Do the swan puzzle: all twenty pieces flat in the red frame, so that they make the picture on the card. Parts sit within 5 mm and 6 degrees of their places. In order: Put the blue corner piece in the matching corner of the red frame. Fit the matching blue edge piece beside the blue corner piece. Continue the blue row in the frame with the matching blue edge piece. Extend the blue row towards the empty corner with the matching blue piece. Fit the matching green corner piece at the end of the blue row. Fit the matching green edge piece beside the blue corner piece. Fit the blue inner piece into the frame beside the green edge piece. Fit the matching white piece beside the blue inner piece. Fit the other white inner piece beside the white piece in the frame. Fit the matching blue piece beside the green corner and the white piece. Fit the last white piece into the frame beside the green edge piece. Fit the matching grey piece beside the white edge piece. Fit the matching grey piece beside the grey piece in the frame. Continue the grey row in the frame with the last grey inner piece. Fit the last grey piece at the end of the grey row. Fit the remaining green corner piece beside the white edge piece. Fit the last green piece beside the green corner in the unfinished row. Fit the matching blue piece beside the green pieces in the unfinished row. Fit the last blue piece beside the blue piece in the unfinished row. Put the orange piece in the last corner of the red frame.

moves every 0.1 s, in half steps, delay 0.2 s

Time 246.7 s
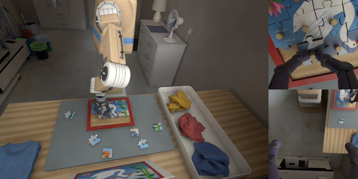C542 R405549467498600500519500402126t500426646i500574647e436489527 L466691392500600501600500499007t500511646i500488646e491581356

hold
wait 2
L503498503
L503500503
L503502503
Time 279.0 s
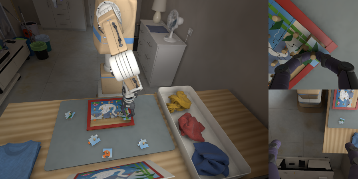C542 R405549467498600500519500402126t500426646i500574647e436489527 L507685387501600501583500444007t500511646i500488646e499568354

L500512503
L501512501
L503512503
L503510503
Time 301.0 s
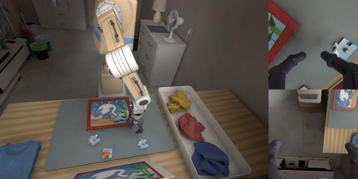C542 R405549467498600500519500402126t500426646i500574647e436489527 L521685358500600502582501443028t500523646i500478646e498564353

L547496459500486500500
L538498467500490500500
L524502479497492500500
L512508489
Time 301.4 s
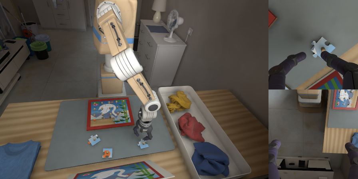C542 R405549467498600500519500402126t500426646i500574647e436489527 L531685348500600502588501453028t500523646i500478646e502568355

L505514497
L501518501
L500520503
L501520501
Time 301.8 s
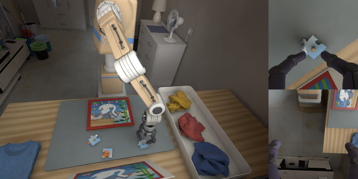C542 R405549467498600500519500402126t500426646i500574647e436489527 L533688345500600501589500455028t500523646i500478646e504571356

L500520503
L500516503
L500510503
L500504500
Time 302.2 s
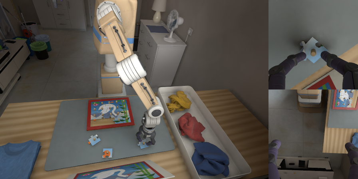C542 R405549467498600500519500402126t500426646i500574647e436489527 L533693345500600501589500455028t500523646i500478646e505575358

L500500500500500500500
L500498503
hold
hold
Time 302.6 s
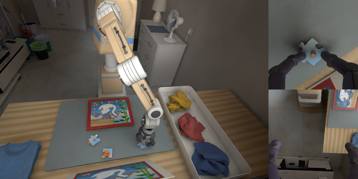C542 R405549467498600500519500402126t500426646i500574647e436489527 L533694345500600501589500455028t500523646i500478646e506576359

hold
L500498503
L500500503t500495500i500504500
hold
Li500504500
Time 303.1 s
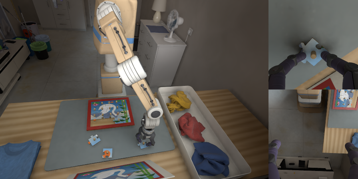C542 R405549467498600500519500402126t500426646i500574647e436489527 L533694345500600501589500455028t500523646i500478646e506576359

Lt500495500i500504500
Li500504500
Lt500495500i500504500
Lt500495500i500504500
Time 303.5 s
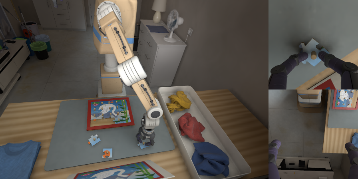C542 R405549467498600500519500402126t500426646i500574647e436489527 L533695345500600501589500455017t500517646i500483646e506576359

Lt500495500i500504500
Lt500495500i500505500
Lt500498499i500504498
Lt500495497i500509496
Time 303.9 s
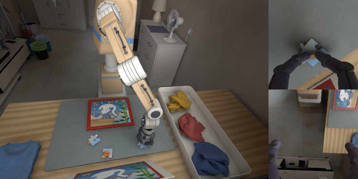C542 R405549467498600500519500402126t500426646i500574647e436489527 L533695345500600501589500455009t500512647i500486647e506576359

Lt500492496i500513494
hold
hold
hold
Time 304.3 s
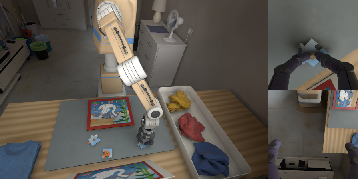C542 R405549467498600500519500402126t500426646i500574647e436489527 L533695345500600501589500455007t500511646i500488646e506576359

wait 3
L500486503
L500474503
L500462503
L499454501
L495458506
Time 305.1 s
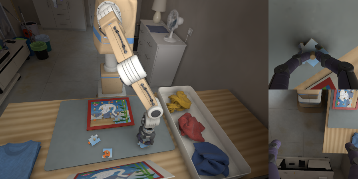C542 R405549467498600500519500402126t500426646i500574647e436489527 L533692345500600501589500455007t500511646i500488646e505573357

L487468512
L476480521500502500500
L462490530500504500500
L448496540
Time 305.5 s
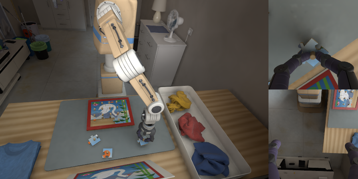C542 R405549467498600500519500402126t500426646i500574647e436489527 L531684347501600500589500455007t500511646i500488646e501566354

L440498543501504501500
L436498545501506501500
L437498546
L437498546500504500500
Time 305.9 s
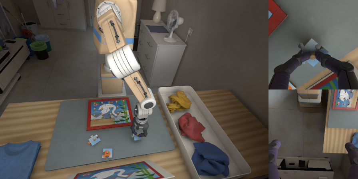C542 R405549467498600500519500402126t500426646i500574647e436489527 L520684355500600501588500452007t500511646i500488646e496562352

L440498546500504500500
L442498544500504500500
L440498546503504500500
L440498546503506500500
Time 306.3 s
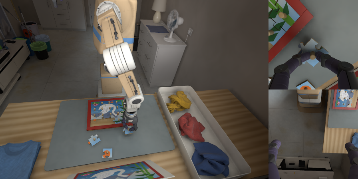C542 R405549467498600500519500402126t500426646i500574647e436489527 L507684364500600500586500449007t500511646i500488646e494560351

L440498546
L440496546500504500500
L442496544500504500500
L446498540500504500500
